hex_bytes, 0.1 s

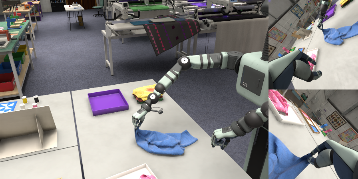R -4 799 1128, -21 96 -16, -75 -26 -60, 0, tips 12 34 103, 15 45 104, 5 38 52, -8 36 47. L 350 672 797, -8 100 2, 96 9 -28, 13, tips 13 -21 104, 13 -58 105, 6 -36 62, -8 -34 55. Base. Camera 893, -1 44 90, 100 3 0

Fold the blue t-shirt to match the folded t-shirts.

7DE800875800800800FFF800800800800800800800800800800800800800800800800800800D5C800800800800800800800800800800800800800800800
